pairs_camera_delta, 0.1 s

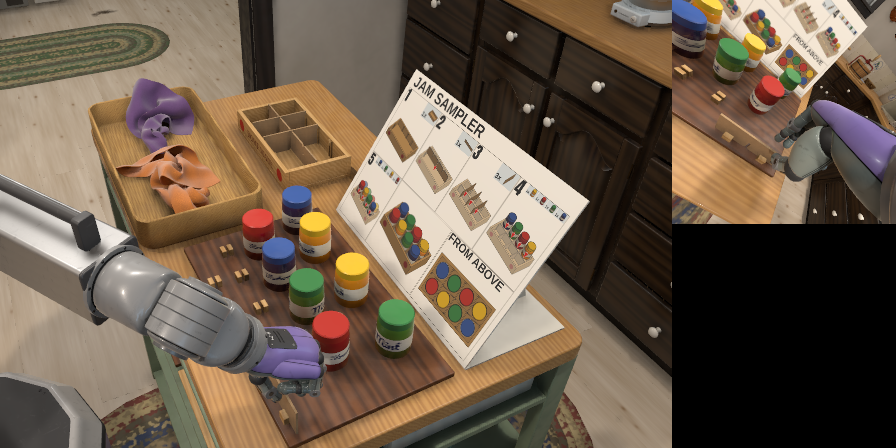R -62 209 837, -2 78 63, 88 -29 38, 16, tips 15 32 122, 24 63 123, 6 63 122, -9 32 78, -18 32 70. Base. Camera 769, 2 -78 -63

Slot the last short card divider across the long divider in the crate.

position x=-1 y=+15 z=+17 grip=-9 thumb thumb_x=+0 thumb_y=+6 thumb_z=+0 index index_x=+0 index_y=-6 index_z=-1 middle middle_x=+0 middle_y=-4 middle_z=+1 ring ring_x=+0 ring_y=+0 ring_z=-1 little little_x=+0 little_y=+0 little_z=+0 | base forward=+0 left=+0 turn_left=+0.0
